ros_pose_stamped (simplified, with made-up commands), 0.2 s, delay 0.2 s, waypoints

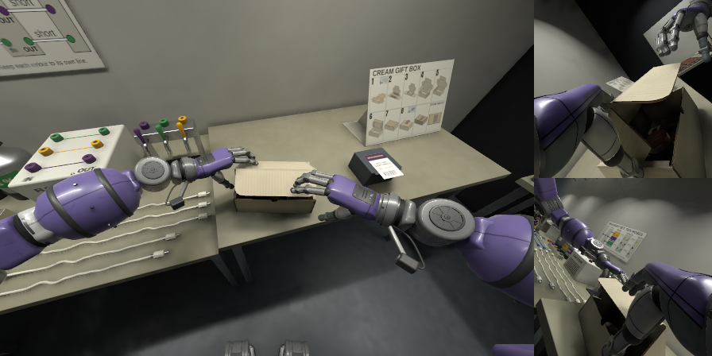R 385 -103 158, 33 55 -77, 39 66 64, 88, tips 15 -5 125, 21 98 126, 4 98 126, -12 99 122. L 511 75 120, 29 -52 -81, -40 70 -59, 89, tips 15 5 125, 21 -100 125, 4 -98 125, -13 -99 122. Base. Head 0 50. Camera 159 0 520, 64 0 -76, 0 -100 0
right_pose: {position: {x: 0.3854, y: -0.1026, z: 0.1584}, orientation: {x: 0.247, y: 0.907, z: 0.327, w: 0.092}}
right_gripper: {position: 0.0882}
right_thumb: {thumb_x: 0.0149, thumb_y: -0.0051, thumb_z: 0.1245}
right_index: {index_x: 0.0208, index_y: 0.0979, index_z: 0.1257}
right_middle: {middle_x: 0.0040, middle_y: 0.0983, middle_z: 0.1255}
right_ring: {ring_x: -0.0122, ring_y: 0.0987, ring_z: 0.1215}
left_pose: {position: {x: 0.5107, y: 0.0749, z: 0.1199}, orientation: {x: -0.244, y: 0.918, z: -0.302, w: 0.078}}
left_gripper: {position: 0.0886}
left_thumb: {thumb_x: 0.0147, thumb_y: 0.0045, thumb_z: 0.1246}
left_index: {index_x: 0.0205, index_y: -0.1000, index_z: 0.1249}
left_middle: {middle_x: 0.0041, middle_y: -0.0982, middle_z: 0.1254}
left_ring: {ring_x: -0.0129, ring_y: -0.0989, ring_z: 0.1217}
base: {forward: 0.0000, left: 0.0000, turn_left: 0.000}
head: {pan: -0.001, tilt: 0.871}

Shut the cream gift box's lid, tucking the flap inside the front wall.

right_pose: {position: {x: 0.3807, y: -0.0737, z: 0.1401}, orientation: {x: 0.256, y: 0.905, z: 0.329, w: 0.092}}
right_gripper: {position: 0.0879}
right_thumb: {thumb_x: 0.0148, thumb_y: -0.0051, thumb_z: 0.1245}
right_index: {index_x: 0.0210, index_y: 0.0980, index_z: 0.1254}
right_middle: {middle_x: 0.0041, middle_y: 0.0984, middle_z: 0.1256}
right_ring: {ring_x: -0.0124, ring_y: 0.0983, ring_z: 0.1215}
left_pose: {position: {x: 0.5106, y: 0.0755, z: 0.1188}, orientation: {x: -0.244, y: 0.919, z: -0.301, w: 0.078}}
left_gripper: {position: 0.0870}
left_thumb: {thumb_x: 0.0148, thumb_y: 0.0048, thumb_z: 0.1246}
left_index: {index_x: 0.0215, index_y: -0.0960, index_z: 0.1256}
left_middle: {middle_x: 0.0041, middle_y: -0.0984, middle_z: 0.1254}
left_ring: {ring_x: -0.0129, ring_y: -0.0991, ring_z: 0.1217}
base: {forward: 0.0001, left: -0.0001, turn_left: 0.000}
head: {pan: 0.001, tilt: 0.870}
